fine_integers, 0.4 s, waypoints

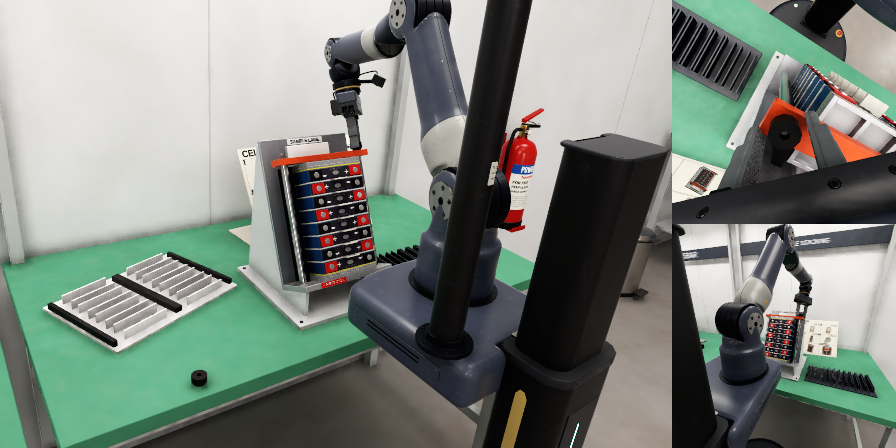R 507 -109 352, -41 1 -91, -64 70 30, 42. Base. Camera -502 746 704, 71 -58 -40, -60 -80 8
50731,-10910,35164,10531,-25392,-2440,4190,0,0,0

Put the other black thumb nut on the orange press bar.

52102,-10707,38508,10846,-25230,-2373,4190,7,-3,1
